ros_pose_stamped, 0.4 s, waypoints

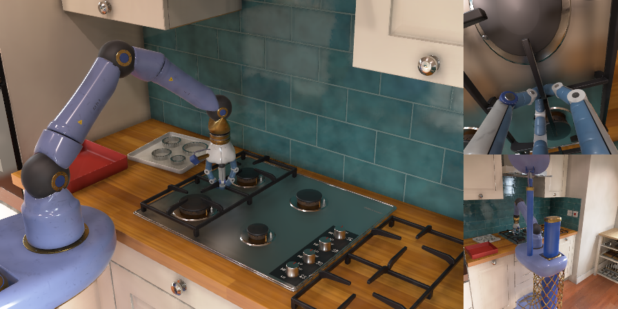R 571 -91 33, 4 4 -100, 70 71 5, 7, tips 0 -5 145, 12 6 146, -13 7 146. Base. Camera -596 -1206 882, 67 61 -42, 67 -75 -3
pose: {position: {x: 0.5715, y: -0.0915, z: 0.0328}, orientation: {x: 0.379, y: 0.925, z: 0.024, w: 0.011}}
gripper: {position: 0.0066}
thumb: {thumb_x: 0.0000, thumb_y: -0.0053, thumb_z: 0.1449}
index: {index_x: 0.0124, index_y: 0.0060, index_z: 0.1459}
middle: {middle_x: -0.0133, middle_y: 0.0066, middle_z: 0.1456}
base: {forward: 0.0000, left: 0.0000, turn_left: 0.000}

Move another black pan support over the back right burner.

pose: {position: {x: 0.5708, y: -0.0929, z: 0.0591}, orientation: {x: 0.378, y: 0.921, z: 0.088, w: 0.038}}
gripper: {position: 0.0280}
thumb: {thumb_x: 0.0000, thumb_y: 0.0191, thumb_z: 0.1268}
index: {index_x: -0.0210, index_y: -0.0119, index_z: 0.1170}
middle: {middle_x: 0.0202, middle_y: -0.0113, middle_z: 0.1174}
